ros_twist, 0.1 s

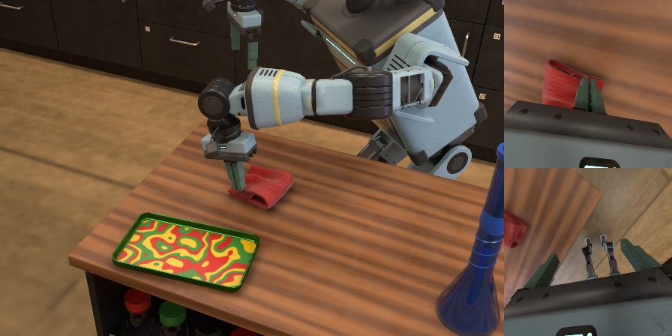R 459 20 205, 0 0 -100, 0 -100 0, 110. L 578 315 38, -15 19 -97, 63 -73 -24, 3. Camera 965 1403 891, -29 -76 -57, -94 35 1

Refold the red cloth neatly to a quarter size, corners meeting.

right_twist: {linear: {x: 0.000, y: 0.000, z: 0.000}, angular: {x: 0.00, y: 0.00, z: 0.00}}
right_gripper: {position: 0.110}
left_twist: {linear: {x: 0.002, y: -0.014, z: -0.010}, angular: {x: 0.00, y: 0.00, z: 0.00}}
left_gripper: {position: 0.000}
